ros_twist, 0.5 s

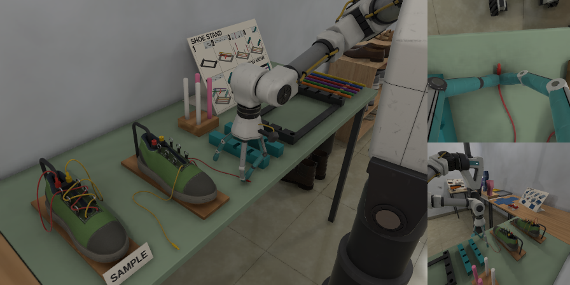R 380 -173 812, 0 0 -100, 61 79 0, 70, tips 0 -4 198, 4 3 199, -99 57 192. Camera -10 487 1419, 51 -67 -54, -80 -61 1

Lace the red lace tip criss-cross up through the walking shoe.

twist: {linear: {x: -0.001, y: 0.000, z: 0.016}, angular: {x: 0.00, y: 0.00, z: 0.00}}
gripper: {position: 0.069}
thumb: {thumb_x: 0.000, thumb_y: 0.000, thumb_z: 0.000}
index: {index_x: 0.000, index_y: 0.000, index_z: 0.000}
middle: {middle_x: 0.000, middle_y: 0.000, middle_z: 0.000}
